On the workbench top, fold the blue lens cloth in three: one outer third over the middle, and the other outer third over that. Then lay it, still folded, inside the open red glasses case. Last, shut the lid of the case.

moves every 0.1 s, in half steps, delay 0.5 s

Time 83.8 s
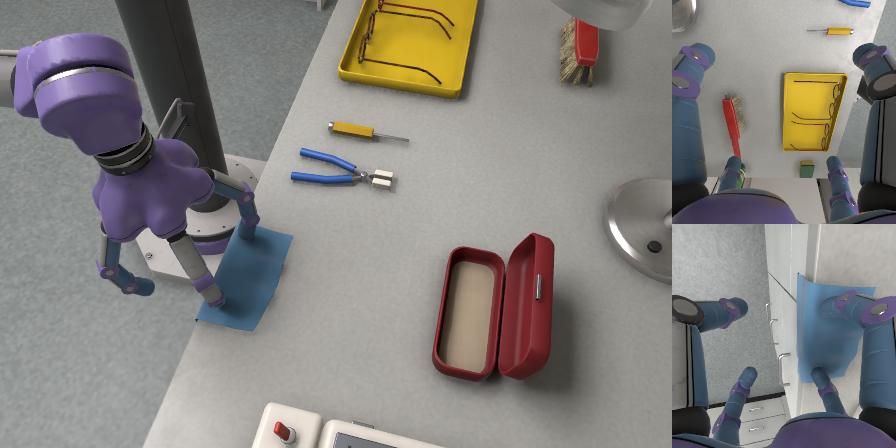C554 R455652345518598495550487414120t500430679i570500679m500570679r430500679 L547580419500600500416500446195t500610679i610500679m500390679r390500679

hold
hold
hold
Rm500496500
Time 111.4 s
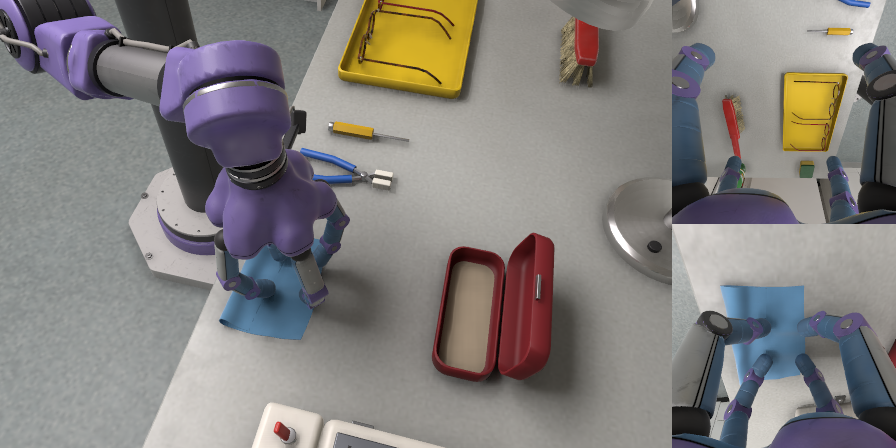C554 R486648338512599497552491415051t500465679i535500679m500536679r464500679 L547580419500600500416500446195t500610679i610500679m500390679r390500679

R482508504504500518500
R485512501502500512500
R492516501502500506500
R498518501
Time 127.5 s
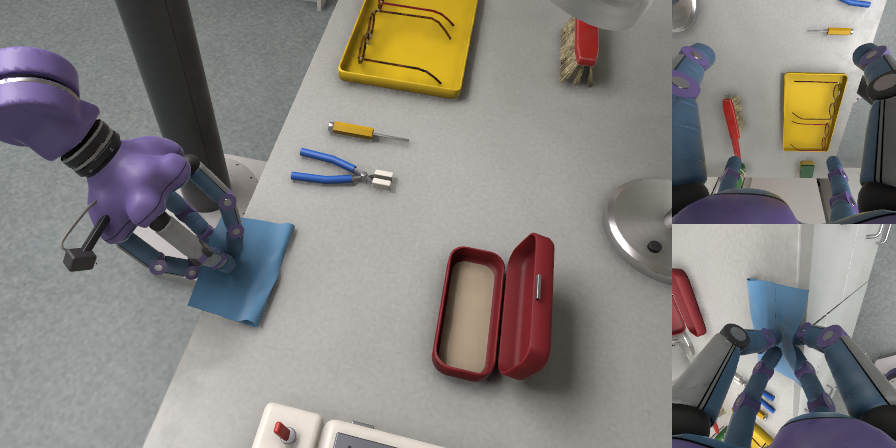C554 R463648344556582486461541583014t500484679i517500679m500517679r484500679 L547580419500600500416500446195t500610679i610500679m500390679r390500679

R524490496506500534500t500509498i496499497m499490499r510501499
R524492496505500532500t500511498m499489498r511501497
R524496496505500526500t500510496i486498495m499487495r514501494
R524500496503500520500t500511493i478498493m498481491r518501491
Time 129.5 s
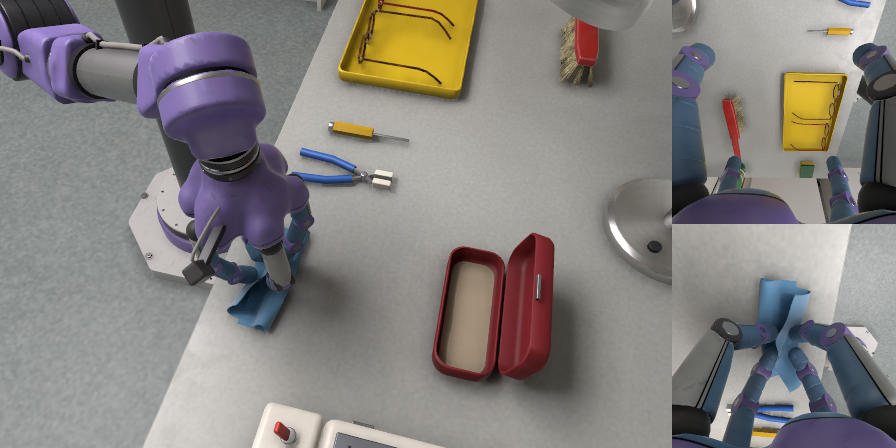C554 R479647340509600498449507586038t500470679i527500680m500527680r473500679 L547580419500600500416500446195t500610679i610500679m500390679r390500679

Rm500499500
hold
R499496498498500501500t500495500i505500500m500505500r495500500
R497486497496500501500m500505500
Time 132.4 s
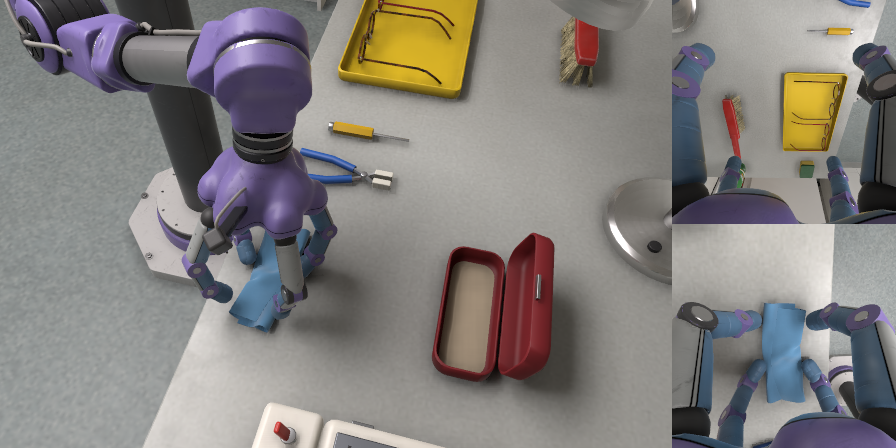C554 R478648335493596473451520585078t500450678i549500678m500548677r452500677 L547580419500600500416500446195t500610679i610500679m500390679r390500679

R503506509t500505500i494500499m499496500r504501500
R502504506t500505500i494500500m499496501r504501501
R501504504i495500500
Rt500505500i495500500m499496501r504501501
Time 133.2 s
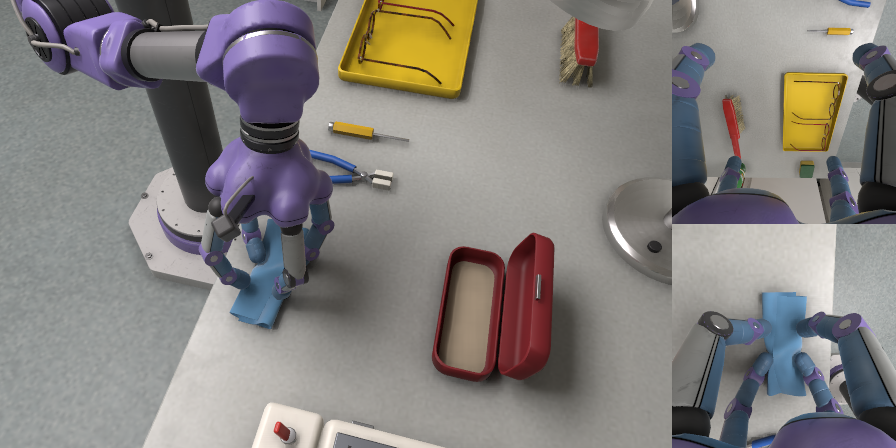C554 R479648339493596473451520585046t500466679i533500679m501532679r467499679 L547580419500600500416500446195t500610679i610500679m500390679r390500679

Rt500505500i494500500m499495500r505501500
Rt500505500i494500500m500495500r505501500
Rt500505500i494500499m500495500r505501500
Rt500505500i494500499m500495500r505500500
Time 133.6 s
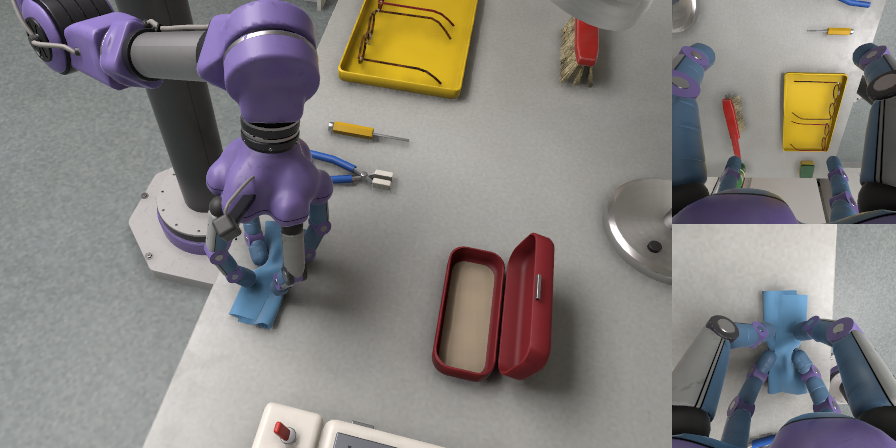C554 R479649339493596473451520585035t500472679i527500679m501527679r473499679 L547580419500600500416500446195t500610679i610500679m500390679r390500679

Rt500505500i494500500m500495500r505500500
Rt500505500i495500500m500495500r505500500
Rt500506500i495500500m500495500r506500500
Rt500506500i494500500m500494500r506500500
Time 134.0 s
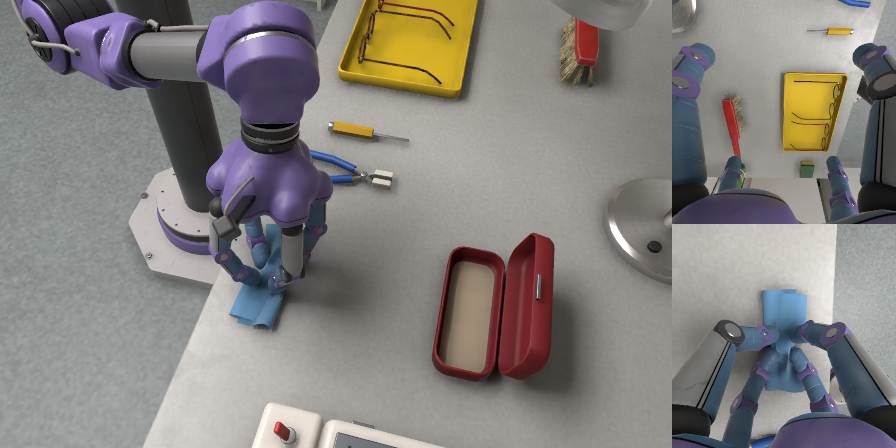C554 R479649339492596473451520585023t500478679i521500680m500521679r479500679 L547580419500600500416500446195t500610679i610500679m500390679r390500679

Rt500506499i494500499m499494499r507501499
Rt500506499i493500499m499493499r508501499
Rt500507499i491500500m499492498r509501499
Ri493500500m499497498r504501498
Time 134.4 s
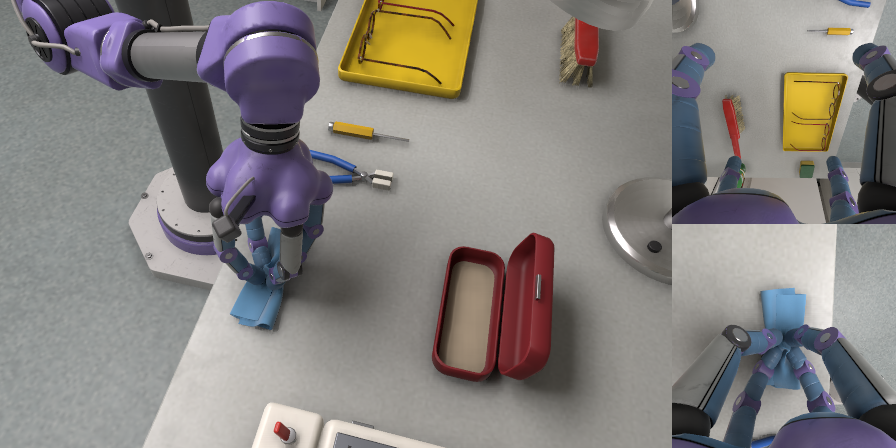C554 R479649339492596473451520585012t500485679i514500679m501516679r484499679 L547580419500600500416500446195t500610679i610500679m500390679r390500679

Rt500508499i496500496
Rt500507497i489501495m498490495r511501496
Rt500509495i483500493m499484493r517500494
Rt500511492i477499491m498479490r522500491
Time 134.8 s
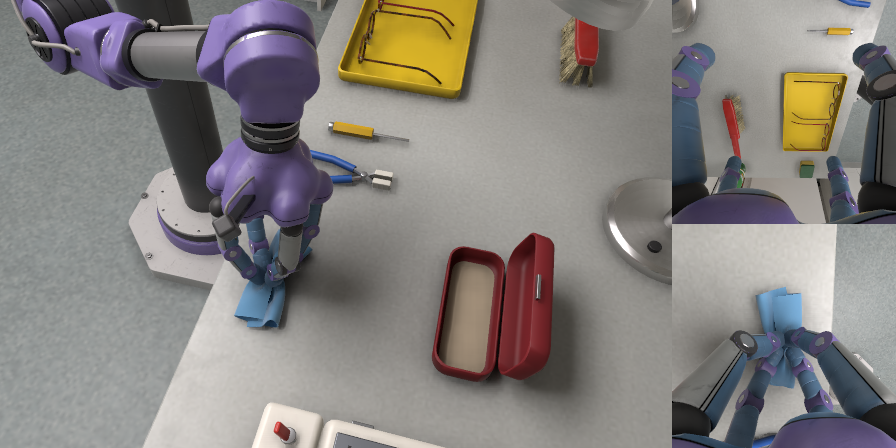C554 R479649339492596473451520585005t500489680i512500681m501514681r487499681 L547580419500600500416500446195t500610679i610500679m500390679r390500679

Rt500513492i476499489m498477488r523500490
Rt500513492
hold
Rr523501488
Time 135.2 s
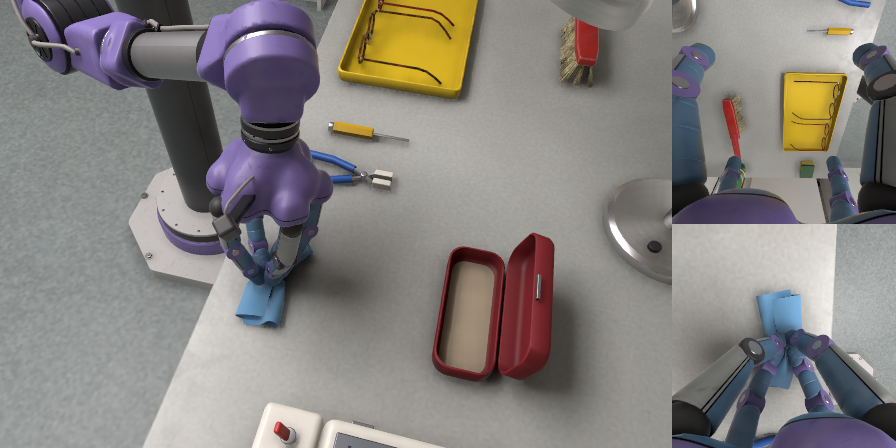C554 R479648339493596473451520585003t500492681i512501683m502515681r488500682 L547580419500600500416500446195t500610679i610500679m500390679r390500679

R500506500
R500496500
R502482499
R511468496499500496500
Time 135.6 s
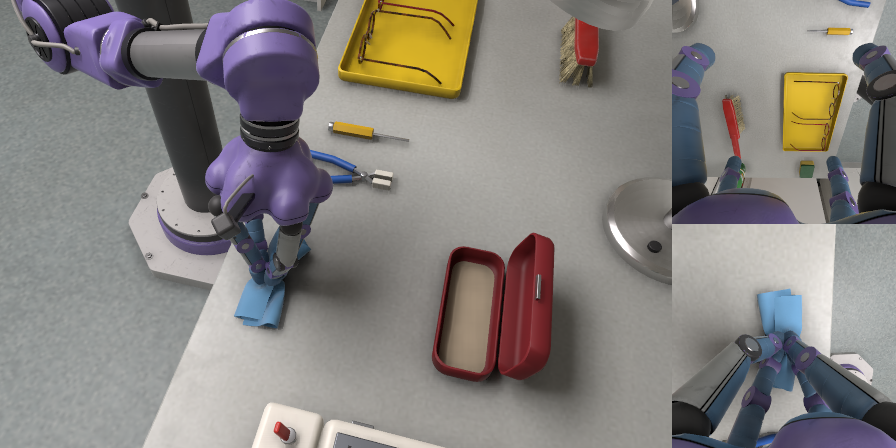C554 R479648339493596473451520585002t500490681i510500683m504512682r490499684 L547580419500600500416500446195t500610679i610500679m500390679r390500679

R523458494497500492500t500511494i482500491m497484491r519501491
R531452493498500488500t500512493i480500490m497482490r520501489
R537450491497500486500t500513492i479500489m497481489r522501488
R537452491497500486500t500511494i484500492m497485492r517501491
R531460493498500488500t500509495i486500494m497487493r515501493
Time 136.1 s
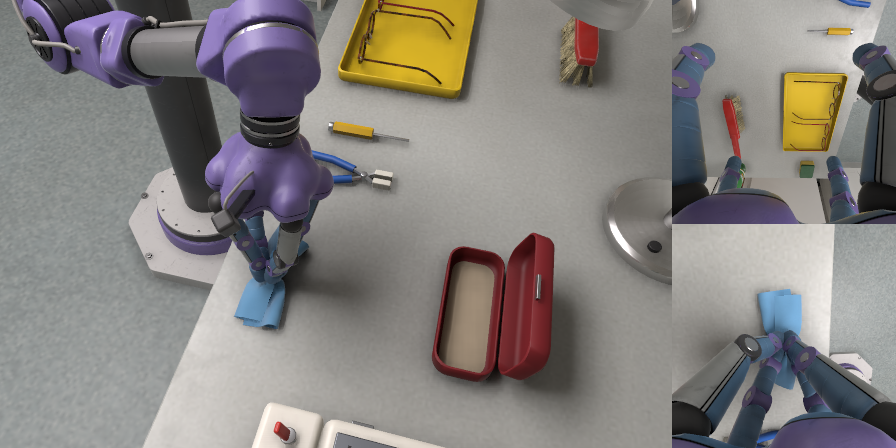C554 R479647339492596473451520585003t500490681i510500683m503512682r489499684 L547580419500600500416500446195t500610679i610500679m500390679r390500679

R518476496497500492500
hold
hold
hold
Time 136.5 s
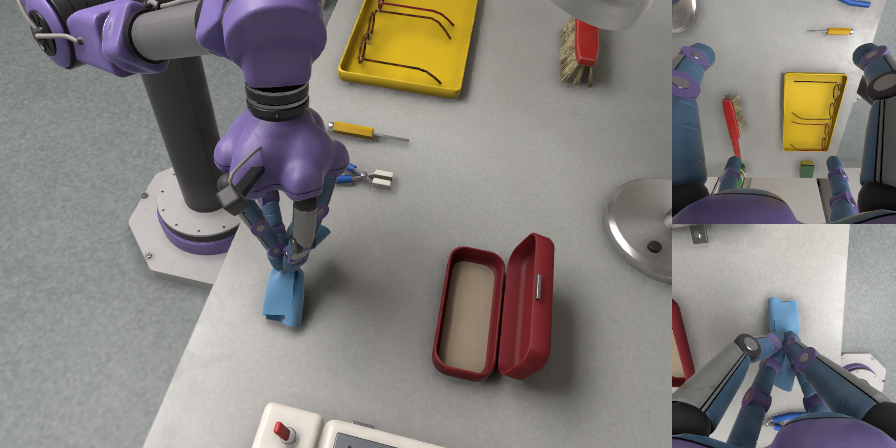C554 R486637338500596472453525585003t500490681i509500683m503512682r489499684 L547580419500600500416500446195t500610679i610500679m500390679r390500679

hold
hold
R518494496499500498500
R537488491496500495500
R557482486493500492500
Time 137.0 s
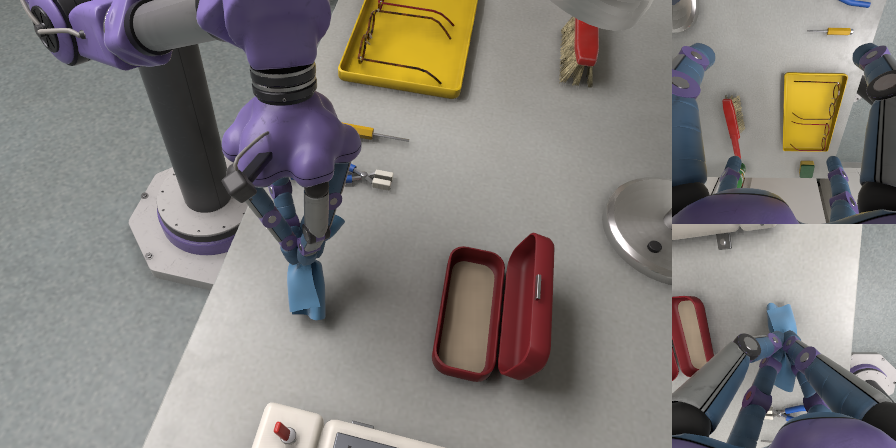C554 R490631336505595470455529584003t500490681i509500683m503513682r489499684 L547580419500600500416500446195t500610679i610500679m500390679r390500679

R568478482490498491500t500510495i485500493m497486493r517501492
R577480479490498489500t500511494i483500492m497484491r518501491
R582484479489498487500t500512494i481500491m497483491r520501490
R584492479489500487500t500513493i480500490m497481490r521501489
R584498479489500487500t500514493i478500489m497480489r523501488
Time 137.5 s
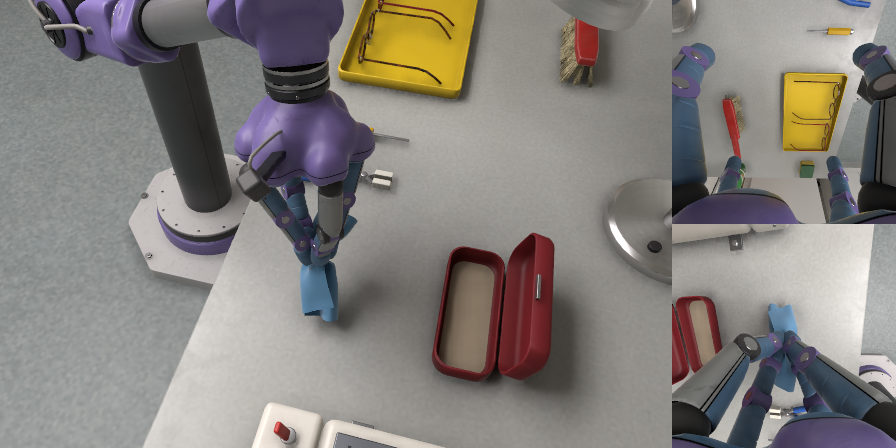C554 R495630335507595469455531584003t500490681i509500683m503513682r489499684 L547580419500600500416500446195t500610679i610500679m500390679r390500679

R581504482490498489500t500514492m497479488
R572506483490498489500i477500488
R559504485492498490500
R543504489493500492500
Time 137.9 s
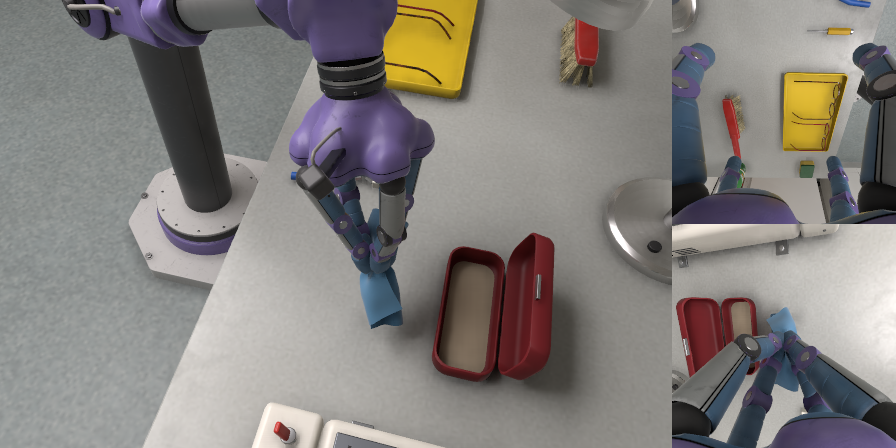C554 R512626330515592463457540581003t500490681i509500683m503513682r489499684 L547580419500600500416500446195t500610679i610500679m500390679r390500679

R523502494
hold
Rt500512493i480500490m497481489r522501489
Rt500509495i485500493m497485492r517501492
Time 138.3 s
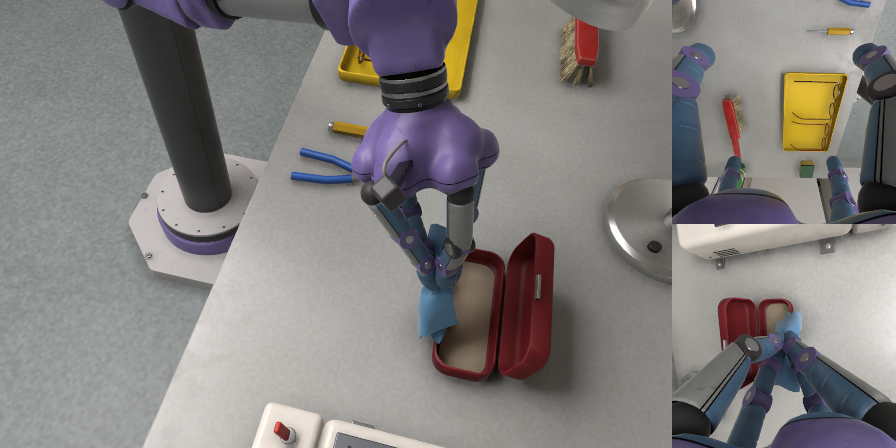C554 R528627326521588458460547578002t500491681i509500683m503513682r489499684 L547580419500600500416500446195t500610679i610500679m500390679r390500679

Ri486500494m497487493r515501493
hold
hold
R502490499
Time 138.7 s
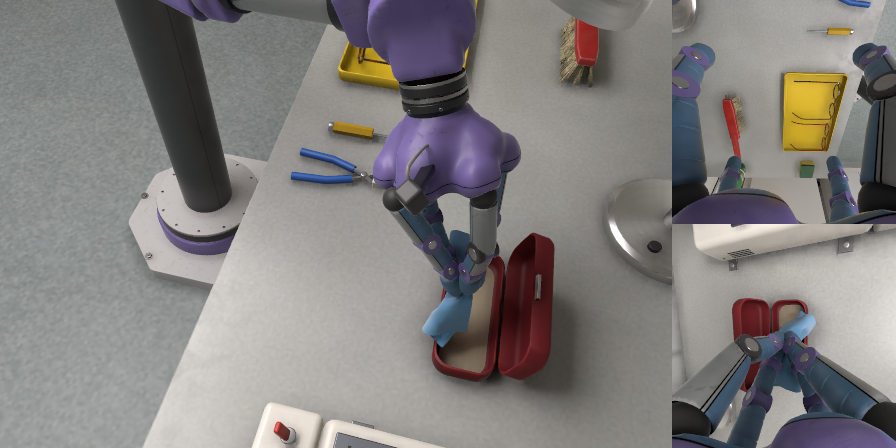C554 R533627325523587456461550577002t500491681i509500683m503513682r489499684 L547580419500600500416500446195t500610679i610500679m500390679r390500679

R506480498
R510478499
R515482499
R519490500
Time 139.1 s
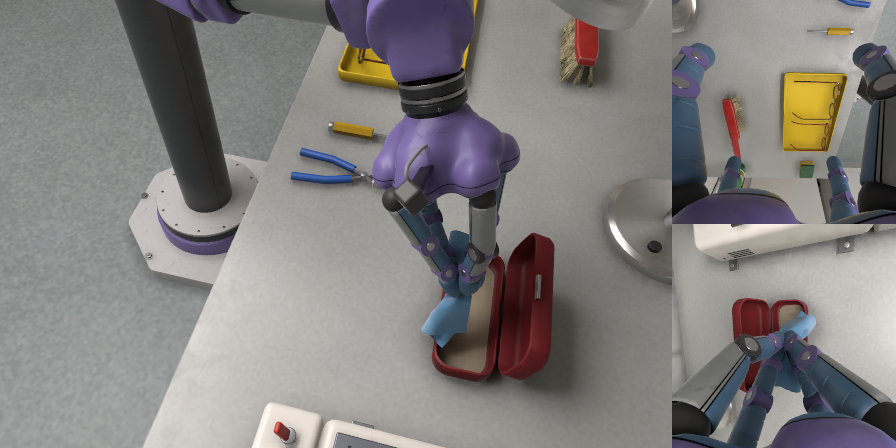C554 R533627325523586455461550577003t500491681i510500684m503513682r489499684 L547580419500600500416500446195t500610679i610500679m500390679r390500679

R518492498
R512498498t500509496
R504498499
hold
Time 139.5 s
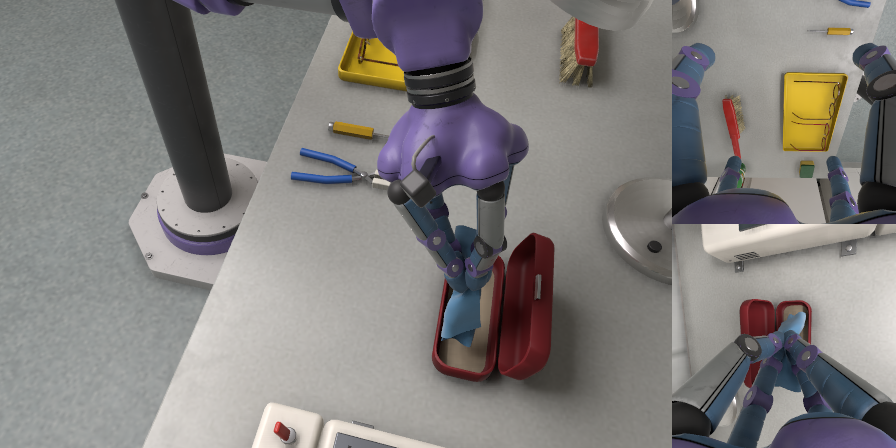C554 R534623324523586455461550577003t500491681i510500684m503513682r489499684 L547580419500600500416500446195t500610679i610500679m500390679r390500679

hold
Rm497486493
hold
hold
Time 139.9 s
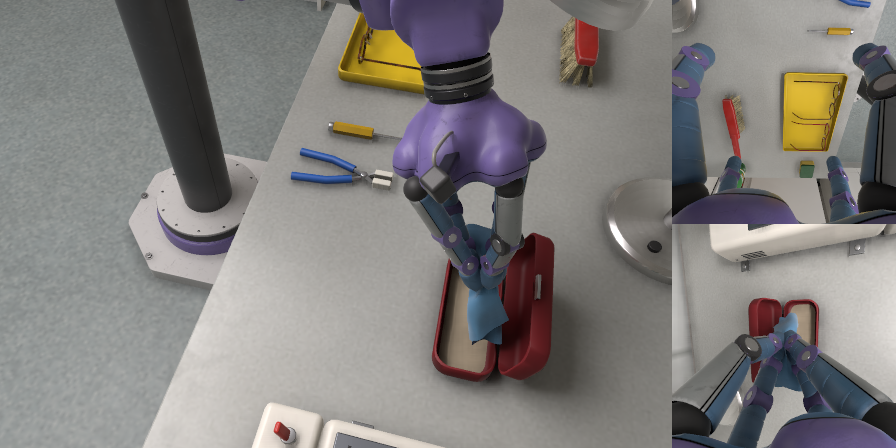C554 R537622324523587456461550577003t500491681i510500684m503513682r489499684 L547580419500600500416500446195t500610679i610500679m500390679r390500679

hold
hold
R488508491
R478518485
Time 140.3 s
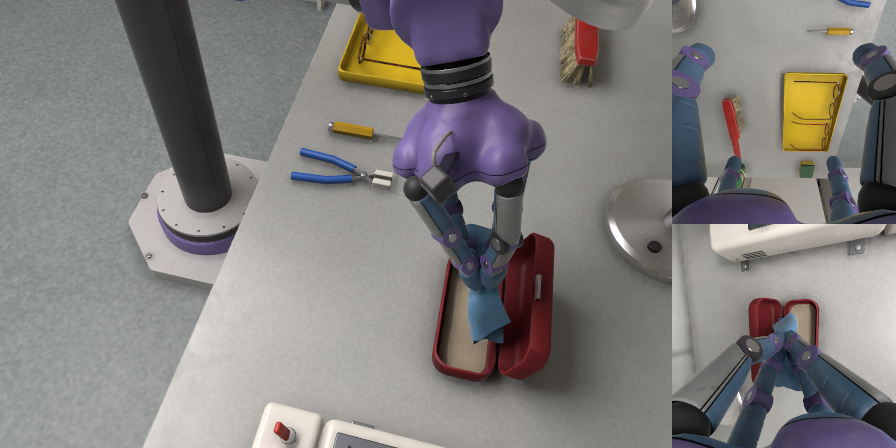C554 R537622324523586455461550577003t500491681i510501684m503513682r489499684 L547580419500600500416500446195t500610679i610500679m500390679r390500679

R477528483
R485530488
R492534496
R498536501
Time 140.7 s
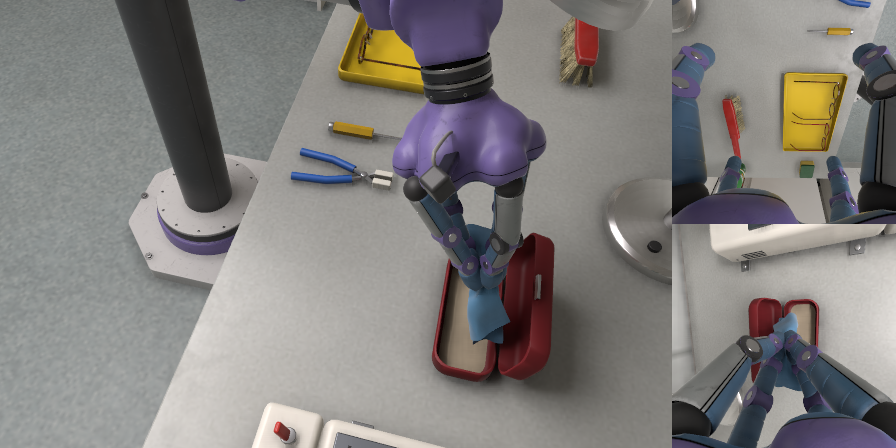C554 R537622324523586455461550577003t500491681i510501684m503513682r489499684 L547580419500600500416500446195t500610679i610500679m500390679r390500679

R507530508
R514524514
R515522518
R515522518
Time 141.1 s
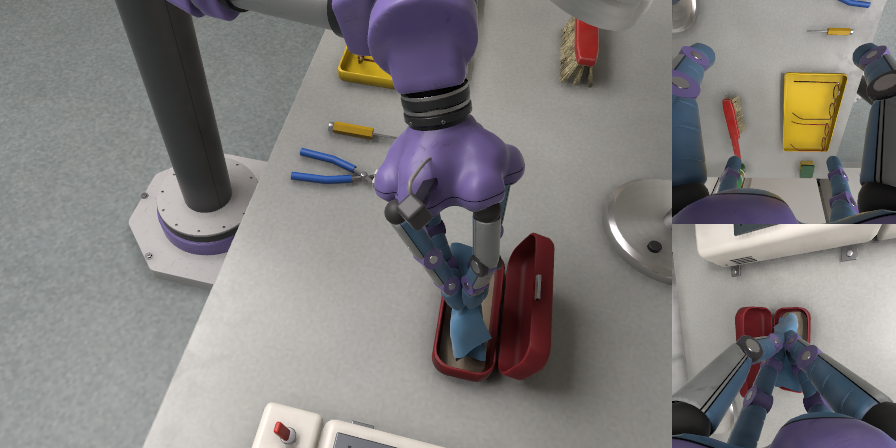C554 R533628321523586455461550577003t500491681i510501684m503513682r489499684 L547580419500600500416500446195t500610679i610500679m500390679r390500679

R515524518
R516522515
R514522514
R510522511
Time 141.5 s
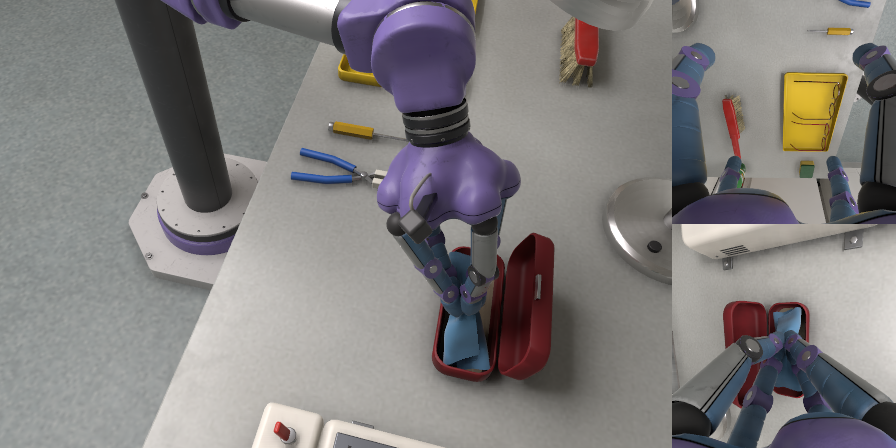C554 R534634323523586455461550577003t500491681i510501684m503513682r489499684 L547580419500600500416500446195t500610679i610500679m500390679r390500679

R508522510
R507520508
R504514505
hold
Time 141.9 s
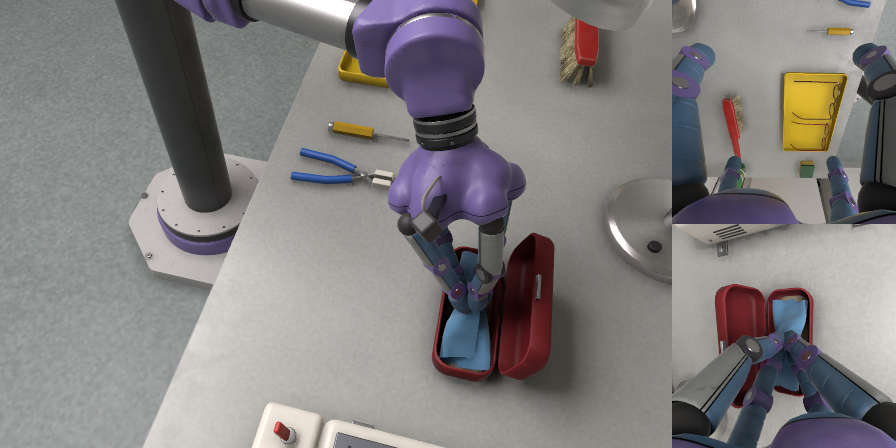C554 R537639326523587455461550577003t500491681i510501684m503513682r489499684 L547580419500600500416500446195t500610679i610500679m500390679r390500679

hold
hold
hold
R500498500t500507496i487499494m497488494r514500494
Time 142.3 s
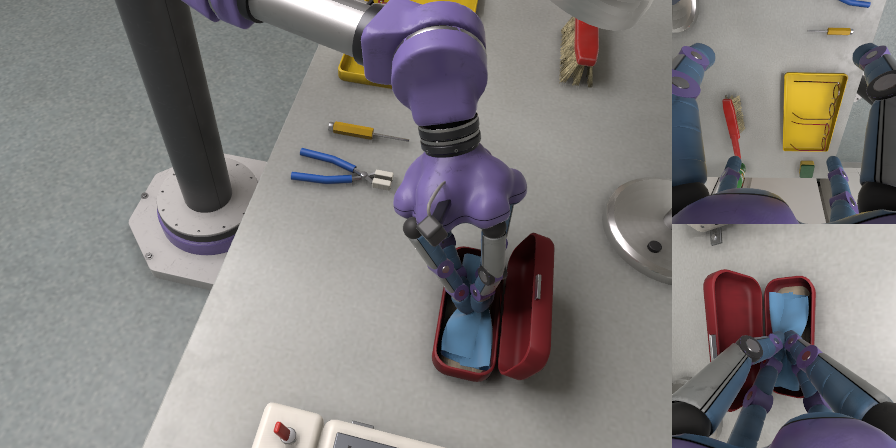C554 R539644329523587455461550577003t500491681i510501684m503513682r489500684 L547580419500600500416500446195t500610679i610500679m500390679r390500679

R502496499t500504497i491499496m497491495r509500495
R502494499t500490498i508499496m497506496r493500495
R500492500t500492497i513500496m497511498r488501496
R498494501t500489499i514500498m497510497r490501492
R498492501t500492500i510500498m499508499r486501496
R498478501i504500499m500503500r494500500
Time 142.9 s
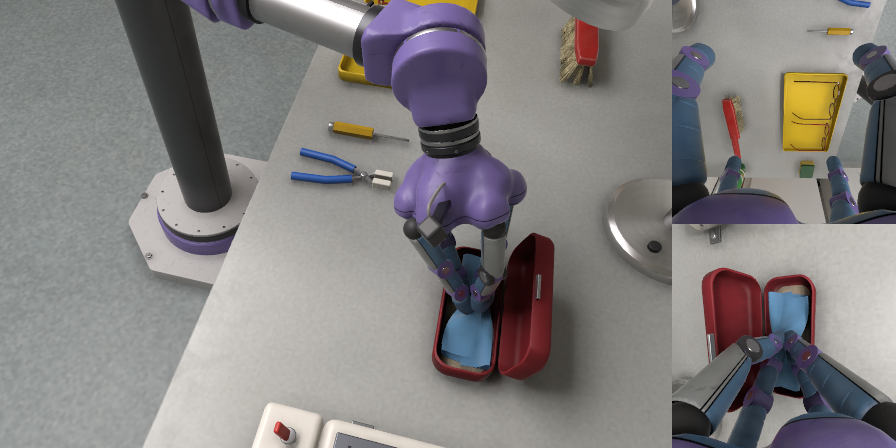C554 R539644329523586455461550577003t500491681i510501684m503513682r489499684 L547580419500600500416500446195t500610679i610500679m500390679r390500679

R496466501t500498500m500500501r497500502
R494458502498500501500r501500502
R491454505494502502500m500499500
R487440511487506505500
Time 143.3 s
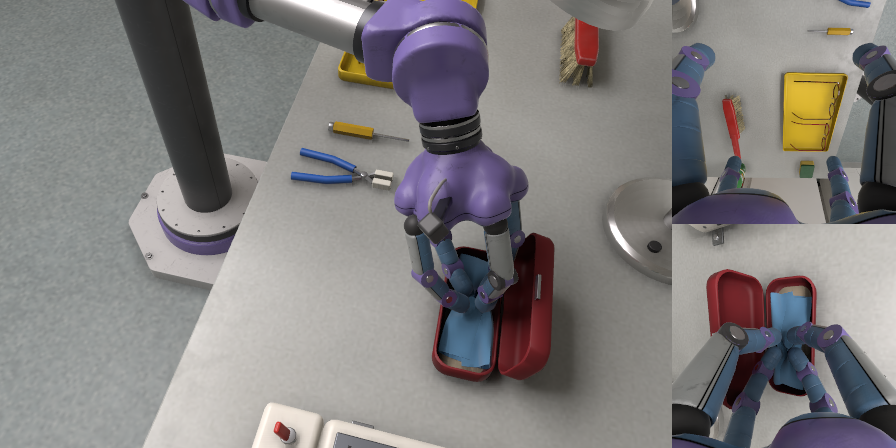C554 R539642329523586455461550577022t500480679i521500680m500522679r481500678 L547580419500600500416500446195t500610679i610500679m500390679r390500679

R484428514483508506500
R486434515483506506500
R489450510487506505500
R491474505492504503500
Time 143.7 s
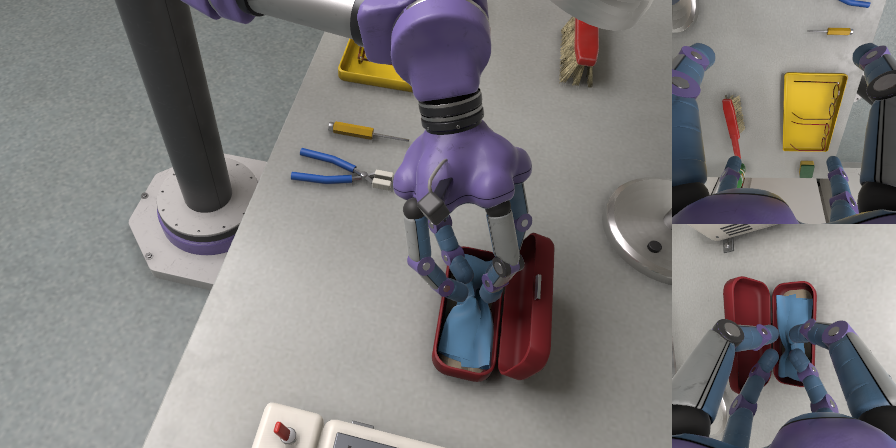C554 R538635329523586454461551577027t500477679i523500679m500523679r476500679 L547580419500600500416500446195t500610679i610500679m500390679r390500679

hold
hold
hold
hold
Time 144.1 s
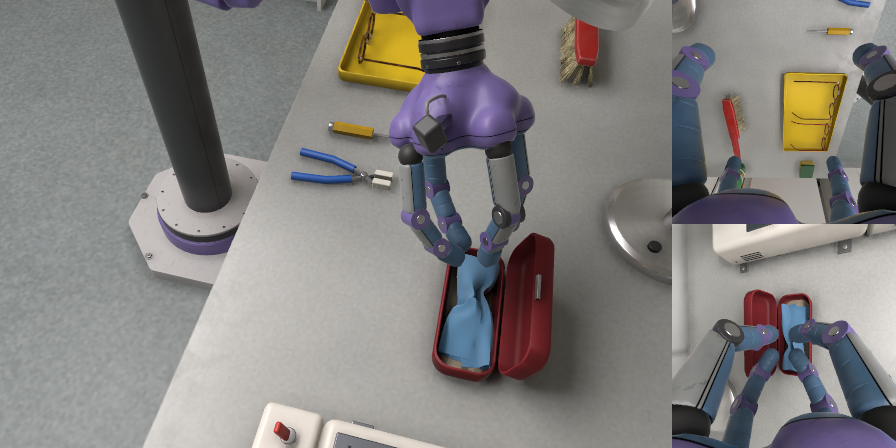C554 R535621331518581444462558572026t500477679i523500679m500523679r477500679 L547580419500600500416500446195t500610679i610500679m500390679r390500679

R507520495508496497500t500502499i497500499m500497499r503500499
R511542490516492492500t500505497i493500496m500493496r508500496
R513560483521490488500t500505500i495500500m500495500r505500500
R515566482525490487500r503500501
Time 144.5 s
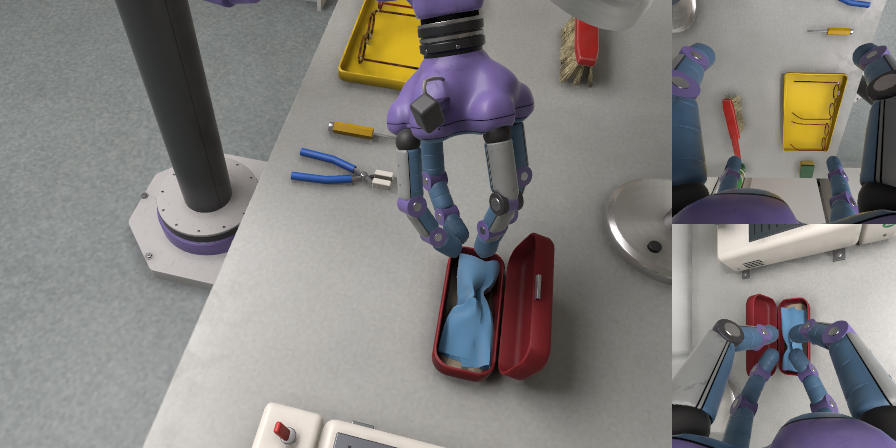C554 R534619332517580442463559571026t500477679i523500679m500523679r477500679 L547580419500600500416500446195t500610679i610500679m500390679r390500679

R514562485523490487500i499500502m500499502r501500502
R512550487517492489500t500504500i496500500m500496500r504500500
R508538493511494494500t500505500i495500500m500495500r505500500
R505528496t500505500i495500500m500495500r505500500
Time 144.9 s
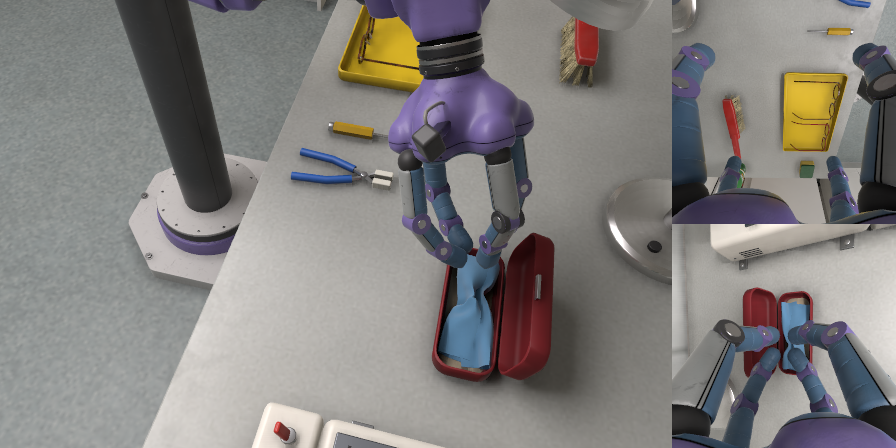C554 R536625331522583449462555574019t500480677i519500677m500519677r482500677 L547580419500600500416500446195t500610679i610500679m500390679r390500679

R504528499t500502499i497500498m500497498r504500498
R504528499t500505497i492500496m500492496r509500495
R504526499t500502499i497500499m500497499r504500498
R504524499t500505498i493500497m500493497r507500497
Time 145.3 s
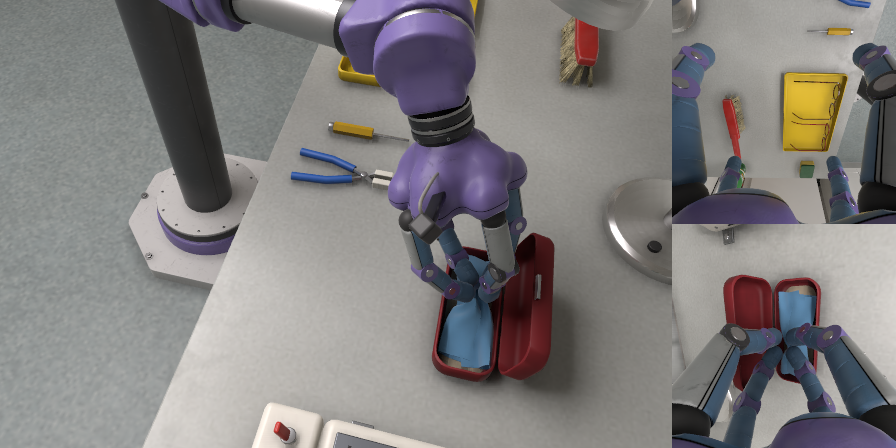C554 R539636328530588462461547579015t500483679i517500679m500517679r483500679 L547580419500600500416500446195t500610679i610500679m500390679r390500679

R503514501t500508496i489500494m500489494r512500494
R501506502i487500493m500487493r513500493
Ri488500493m500488493
hold
